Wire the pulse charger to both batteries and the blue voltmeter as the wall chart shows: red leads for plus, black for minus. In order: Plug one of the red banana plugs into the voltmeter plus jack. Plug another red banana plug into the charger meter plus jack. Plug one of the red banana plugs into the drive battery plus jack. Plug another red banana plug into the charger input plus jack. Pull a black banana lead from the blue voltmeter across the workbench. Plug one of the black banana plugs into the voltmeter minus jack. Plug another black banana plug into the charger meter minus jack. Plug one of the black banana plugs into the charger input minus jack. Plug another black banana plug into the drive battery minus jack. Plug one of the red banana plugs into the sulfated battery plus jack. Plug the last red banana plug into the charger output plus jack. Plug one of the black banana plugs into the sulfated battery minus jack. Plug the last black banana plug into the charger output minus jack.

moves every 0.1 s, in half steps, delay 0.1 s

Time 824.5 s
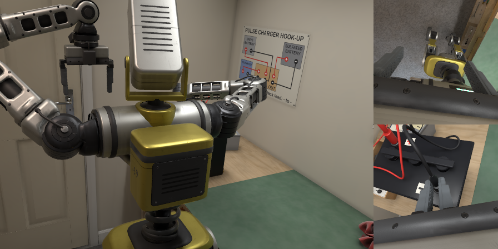C522 R523623574543570557580500439011e568573526 L433568462500600500589500545110e376535424

hold
hold
hold
hold
hold
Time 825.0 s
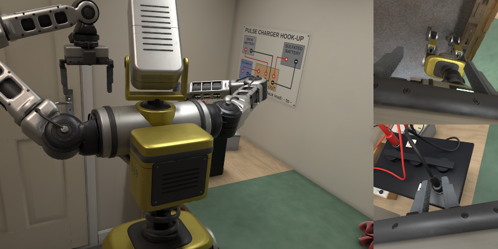C522 R523622574543570557580501439022e568572526 L433568462500600500589500545110e375535424

R489486485498500498500
R479470473e485480505
R484472463495504505500
R495490458489510512500
R514522456484516517500
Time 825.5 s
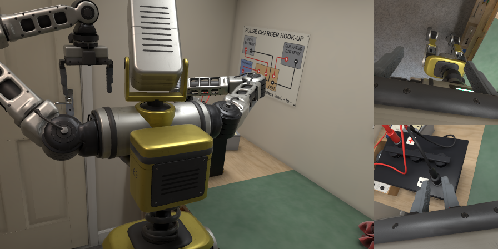C522 R520617568543572555578500438022e567570527 L433568462500600500589500545110e376535424

R525552454479518520500
R533566452479520522500
R534566450478522524500
R531554456483524523500
R527540463487524522500
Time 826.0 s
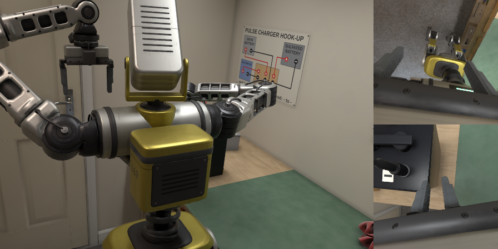C522 R527631555535588533565502424022e576575521 L433568462500600500589500545110e376535424

R526530469491526521500
R527524471493530521500
R527520473495530521500
R524516477495530521500
R524514477496532520500
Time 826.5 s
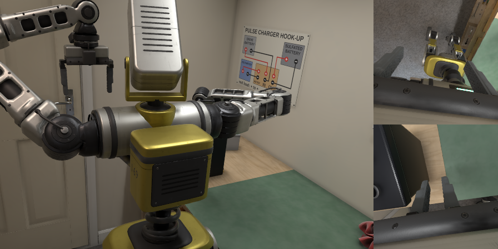C522 R534638547523595519543507410022e587579512 L433568462500600500589500545110e376535424

R525512479496532516500
R527512479497532514500
R529510482497534514500
R528508484497534514500
R528506486499534512500
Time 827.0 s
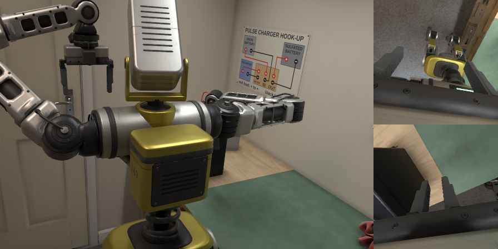C522 R541641542513599510512508401022e595582501 L433568462500600500589500545110e376535424

R528504484500534510500
R530504484498534510500
R532504487498536508500e517512461
R531502489498536508500
R530502486498536508500
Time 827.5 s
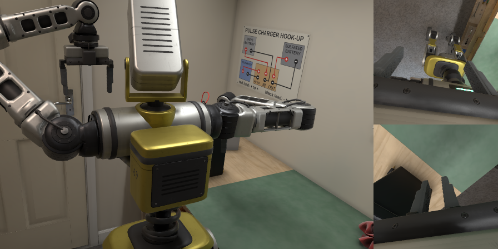C522 R549643538507600506478507403022e601584490 L433569462500600500589500545110e376536424

R531500489499536506500
R531502489497536505500
R531502489497536505500e508512467
R531502491497536503500
R530500493497536503500
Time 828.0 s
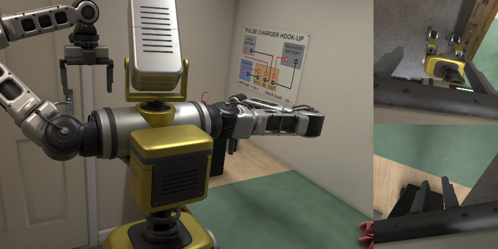C522 R558643535502600502447503415022e604586480 L433568462500600500589500545110e376535424

R533502491497536503500
R533500491497536503500
R531500491495536503500
R531502491493536503500
R531504491494536501500e502510482
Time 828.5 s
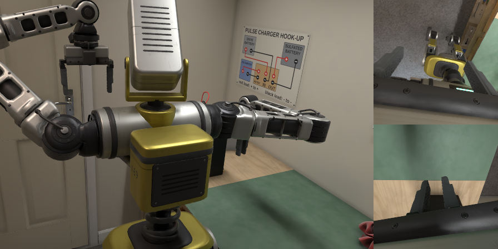C522 R566643532499600498422498438022e606587473 L433568462500600500589500545110e376535424

R528504492494532501500
R515502495498520502500
hold
hold
R500500500
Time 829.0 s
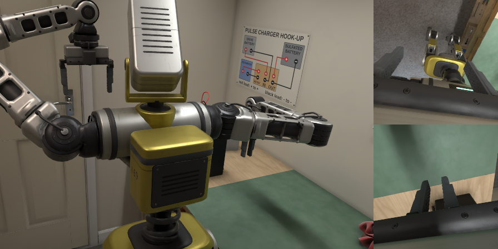C522 R571644531497600496411495454022e606588469 L433568462500600500589500545110e376536424

R502502500498502500500
R511504496496514501500
R520504494493528503500
R526506492491536502500
R526506492491536502500
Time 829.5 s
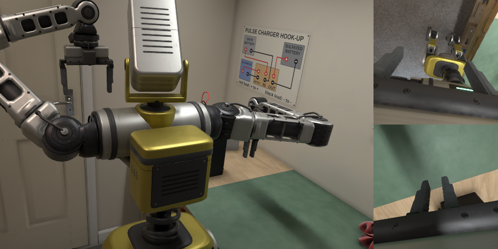C522 R574644530495600493406493467022e606588469 L433568462500600500589500545110e376536424

R526508492491536502500e500506490
R525508491489534502500
R525510491489534502500
R525510491489534502500
R523512491487534501500
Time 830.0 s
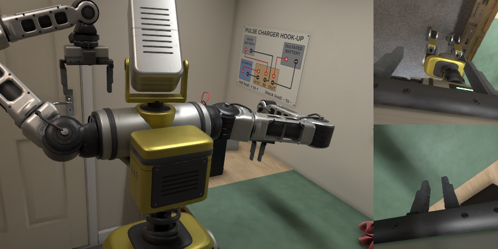C522 R581647528489598485401489504022e606588466 L433568462500600500589500545110e376536424

R521514490485534501500e499504504
R518514492485534503500
R518514492485534503500
R519516490485532501500
R518518492484532500500
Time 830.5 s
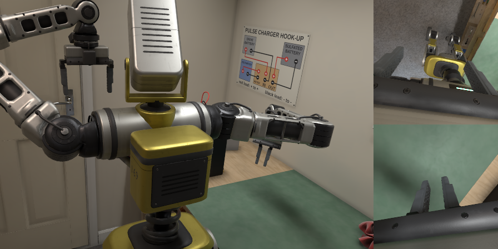C522 R586650525482596477406490534022e606589467 L433568462500600500589500545110e376536424

R516518491484532500500
R516520491484532500500e498504510
R517520489482532500500
R514520491482532500500
R514522493482530500500
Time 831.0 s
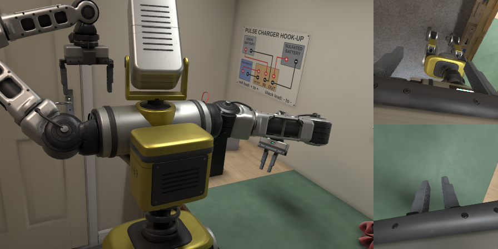C522 R590656523473591468421498561022e606588470 L433568462500600500589500545110e375535424

R514520493482530500500
R514520493480530498500
R514520493478530497500
R513520495480530498500e496504526
R513518497480530498500
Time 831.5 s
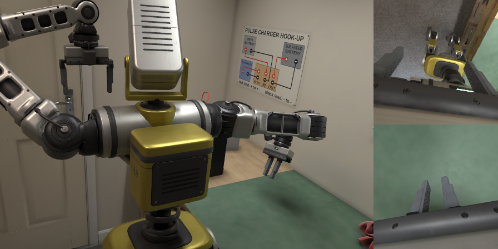C522 R594661521464585461441512580022e605587476 L433568462500600500589500545110e375535424

R513516497479530495500
R513516499479528493500e490486543
R514518501479528493500
R515516505479528493500
R519512508481528492500
